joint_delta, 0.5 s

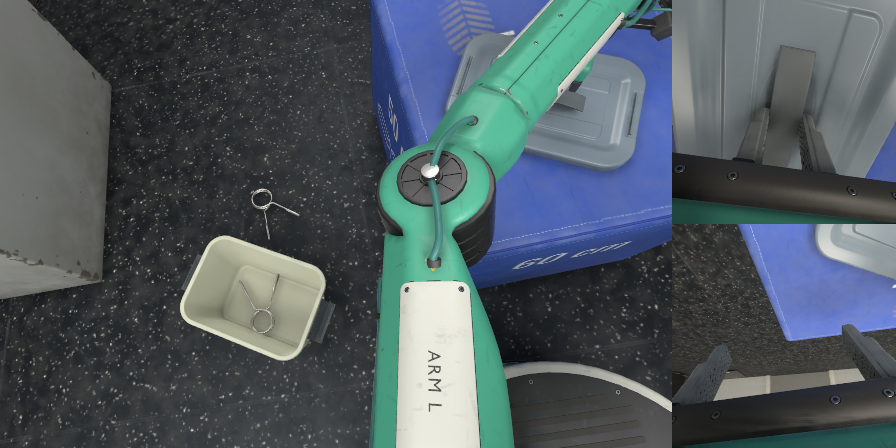R joints 76 53 -67 103 57 -82 46, 697 -323 594, 56 -6 -83, 2 100 -6, 110. L joints 77 -9 -80 42 -108 88 -69, 706 -107 425, 0 1 -100, -87 49 0, 29. Torso joints 180. Camera 334 241 1006, 33 5 -94, -15 -98 -10

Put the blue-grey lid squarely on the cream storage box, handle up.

L522514509533512527515471
